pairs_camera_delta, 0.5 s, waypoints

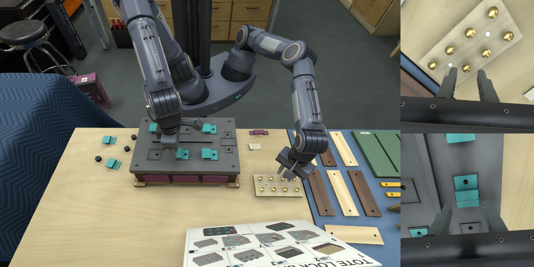R -90 52 703, 1 59 81, -3 81 -59, 50. L 322 156 760, 1 59 81, -69 -58 43, 33. Base. Camera 770, -1 -59 -81

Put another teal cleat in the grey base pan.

R: position x=-183 y=-12 z=+16 rotation rx=-0.2 ry=+5.0 rz=+6.5 grip=+10 | L: position x=+0 y=+0 z=+0 | base forward=+0 left=+0 turn_left=+0.0
